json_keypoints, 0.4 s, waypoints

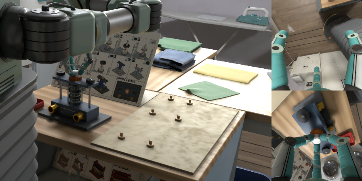R 518 -139 1029, 1 0 -100, -14 99 0, 17, tips 0 -17 145, 15 9 145, -13 8 145. L 358 276 1176, 0 0 -100, 0 -100 0, 142, tips 0 82 147, 71 -41 147, -71 -41 147. Base. Camera -762 -519 1429, 94 12 -33, 15 -99 7
{"right": {"points": [516.6, -139.1, 1148.6, 520.2, -156.7, 1028.5, 514.9, -120.5, 1028.6], "thumb": [0.0, -16.5, 144.9], "index": [15.1, 8.9, 144.9], "middle": [-12.7, 7.8, 144.5]}, "left": {"points": [358.4, 276.4, 1296.1, 358.4, 195.2, 1176.3, 358.4, 357.3, 1176.0], "thumb": [0.0, 82.0, 146.6], "index": [71.1, -41.0, 146.5], "middle": [-71.1, -41.0, 146.5]}, "base": [0.0, 0.0, 0.000]}

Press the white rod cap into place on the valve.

{"right": {"points": [517.4, -139.1, 1133.9, 519.4, -149.3, 1013.9, 516.3, -128.1, 1014.0], "thumb": [0.0, 7.8, 130.2], "index": [-15.0, -9.1, 123.0], "middle": [15.3, -9.3, 122.4]}, "left": {"points": [359.7, 276.2, 1295.8, 359.4, 194.9, 1176.0, 359.4, 357.0, 1175.7]}, "base": [0.2, -0.1, 0.000]}
